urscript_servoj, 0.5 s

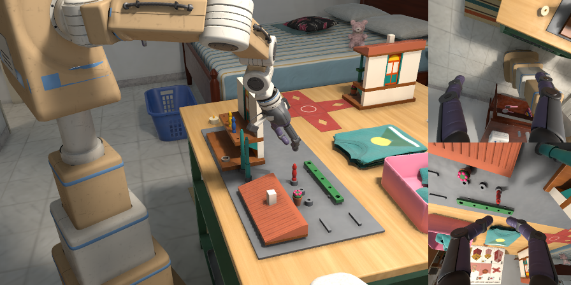R joints 94 59 -122 100 -43 -21 44, 453 -424 925, 41 -6 -91, 14 99 0, 23, tips 0 -20 146, 0 20 146. L joints 122 44 -111 114 -83 21 -114, 358 308 1109, 0 0 -100, 0 -100 0, 126, tips 0 75 146, 0 -74 147. Torso joints 598. Base. Camera -229 -1121 1457, 47 75 -47, 82 -56 -7
servoj([1.6362, 1.0352, -2.1318, 1.7473, -0.7579, -0.3636, 0.7655]) # right
rq_move(208) # right
set_thumb([0.000, -0.020, 0.146]) # right
set_index([0.000, 0.020, 0.146]) # right
servoj([2.1344, 0.7740, -1.9318, 1.9825, -1.4515, 0.3732, -1.9813]) # left
rq_move(0) # left
set_thumb([0.000, 0.075, 0.146]) # left
set_index([0.000, -0.074, 0.147]) # left
set_torso([0.598])
set_base([0.000, 0.000, 0.0000])

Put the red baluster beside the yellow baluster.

servoj([1.4807, 0.9870, -2.1447, 1.5870, -0.5676, -0.3387, 0.6386]) # right
servoj([2.1347, 0.7738, -1.9316, 1.9837, -1.4519, 0.3734, -1.9801]) # left
